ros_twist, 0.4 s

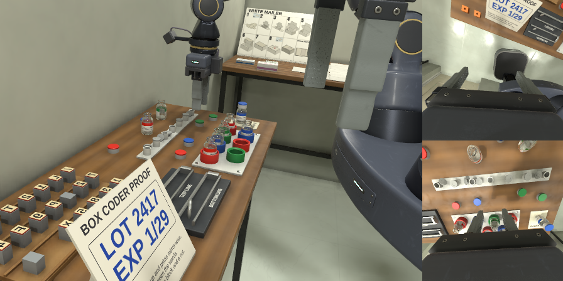R 465 -257 95, -1 0 -100, -24 -97 0, 42. L 329 292 282, 0 0 -100, 0 -100 0, 110. Camera 425 597 353, 0 -92 -38, -100 -4 9

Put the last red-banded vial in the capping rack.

right_twist: {linear: {x: 0.188, y: -0.002, z: 0.001}, angular: {x: 0.00, y: 0.00, z: 0.00}}
right_gripper: {position: 0.042}
left_twist: {linear: {x: 0.000, y: 0.000, z: 0.000}, angular: {x: 0.00, y: 0.00, z: 0.00}}
left_gripper: {position: 0.110}
